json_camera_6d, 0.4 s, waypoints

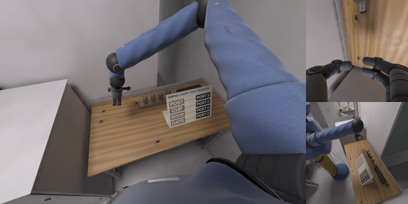R -272 -37 795, -33 30 90, 16 95 -26, 24, tips 0 -24 158, 15 23 160, -15 22 160. Base. Head -15 48. Camera 849, 0 -66 -75
{"arm": {"position": [-0.272, -0.037, 0.795], "rotation": [0.930, -0.056, 0.363, 0.157, 0.953, -0.257], "gripper": 0.024, "thumb": [0.000, -0.024, 0.158], "index": [0.015, 0.023, 0.160], "middle": [-0.015, 0.022, 0.160]}, "base": [0.000, 0.000, 0.000], "head": [-0.262, 0.839]}

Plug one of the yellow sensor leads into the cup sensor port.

{"arm": {"position": [-0.383, 0.041, 0.852], "rotation": [0.955, -0.116, 0.273, 0.235, 0.857, -0.458], "gripper": 0.024, "thumb": [0.000, -0.024, 0.158], "index": [0.015, 0.023, 0.160], "middle": [-0.015, 0.023, 0.160]}, "base": [0.000, 0.000, 0.000], "head": [-0.261, 0.839]}
